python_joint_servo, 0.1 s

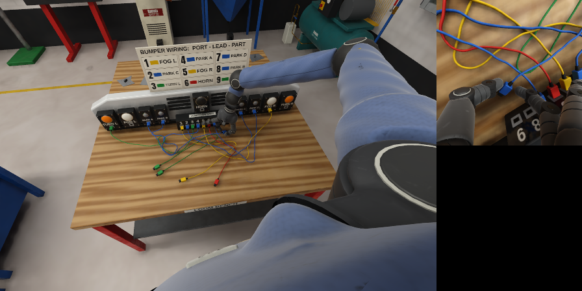R joints 73 57 -103 88 -53 -4 83, 760 -453 887, 11 15 -98, 80 57 17, 74, tips 0 -24 176, 15 124 158, -15 23 178. Torso joints 944. Base. Head -30 53. Camera 121 -47 1752, 52 -30 -80, -51 -86 0
arm.servo_j([1.278, 0.995, -1.800, 1.534, -0.920, -0.072, 1.448])
arm.gripper.move(0.074)
arm.move_thumb(0.000, -0.024, 0.176)
arm.move_index(0.015, 0.124, 0.158)
arm.move_middle(-0.015, 0.023, 0.178)
torso.move(0.944)
base.move(0.000, 0.000, 0.000)
head.move(-0.532, 0.918)

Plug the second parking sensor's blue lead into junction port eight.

arm.servo_j([1.278, 0.995, -1.800, 1.535, -0.919, -0.073, 1.448])
arm.gripper.move(0.067)
arm.move_thumb(0.000, -0.015, 0.176)
arm.move_index(0.015, 0.128, 0.153)
arm.move_middle(-0.015, 0.015, 0.178)
